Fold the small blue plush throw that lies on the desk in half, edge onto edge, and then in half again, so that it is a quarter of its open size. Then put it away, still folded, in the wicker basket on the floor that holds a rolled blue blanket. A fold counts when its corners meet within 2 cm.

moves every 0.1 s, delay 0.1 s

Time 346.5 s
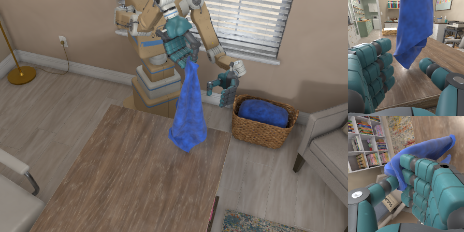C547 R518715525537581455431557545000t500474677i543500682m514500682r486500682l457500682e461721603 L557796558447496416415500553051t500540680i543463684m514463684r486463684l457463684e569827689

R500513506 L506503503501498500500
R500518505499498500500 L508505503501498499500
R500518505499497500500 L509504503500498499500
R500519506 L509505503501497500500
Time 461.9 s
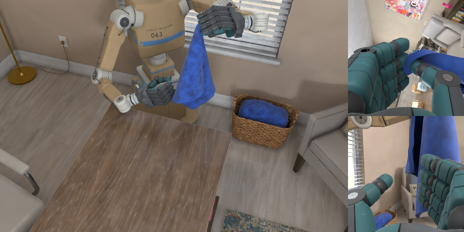C547 R495794574592466519520500402052t500460680i543537683m514537683r486537683l457537683e393829633 L534698563403492475484594531000t500517680i543496683m514496683r486496683l457496683e566726654

R514495502500503498500t500511500i500489500m500489500r500489500l500489500
R517495503500504497500t500506499i500498500m500498500r500498500l500498500
R517495504500503497500t500502500i500499500m500499500r500499500l500499500
R516494503500503498500t500504500i500496500m500496500r500496500l500496500
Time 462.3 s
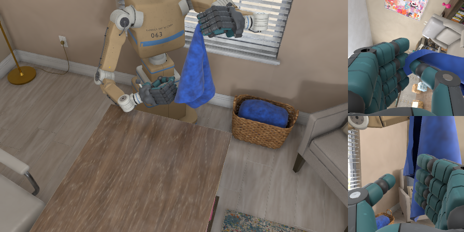C547 R501793575591462515516500401039t500467680i543531683m514531683r486531683l457531683e399832635 L535698563403492475484594531000t500517680i543496683m514496683r486496683l457496683e566726654

R516494503t500507498i500496499m500496499r500496499l500496499
R515494504500501500500t500516495i500493498m500493498r500493498l500493498
R514494504500501500500t500503500i500497500m500497500r500497500l500497500
R513494504t500504499i500498500m500498500r500498500l500498500
